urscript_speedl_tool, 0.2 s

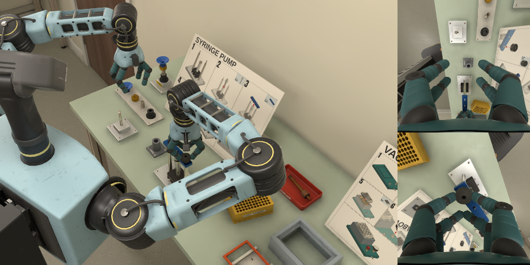R -35 903 840, -1 100 8, -100 0 -8, 21, tips 18 -19 131, 19 19 131, -19 5 127, -19 -7 127. L -204 819 1051, -2 100 2, 82 1 58, 49, tips 19 33 131, 19 -33 131, -19 -33 131, -19 33 131. Base. Camera 1069, 0 70 71, 100 0 0

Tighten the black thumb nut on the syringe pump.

speedl(in_tool([0.011, -0.037, -0.001, 0.19, 0.01, 2.08]), a=5) # right
rq_move(242) # right
set_thumb([-0.001, -0.005, 0.003]) # right
set_index([0.000, 0.000, 0.000]) # right
set_middle([0.000, 0.003, 0.005]) # right
set_ring([0.000, -0.005, 0.005]) # right
speedl(in_tool([0.000, 0.000, 0.000, 0.00, 0.00, 0.00]), a=5) # left
rq_move(142) # left
set_thumb([0.000, 0.000, 0.000]) # left
set_index([0.000, 0.000, 0.000]) # left
set_middle([0.000, 0.000, 0.000]) # left
set_ring([0.000, 0.000, 0.000]) # left
set_base([0.000, 0.000, 0.00])
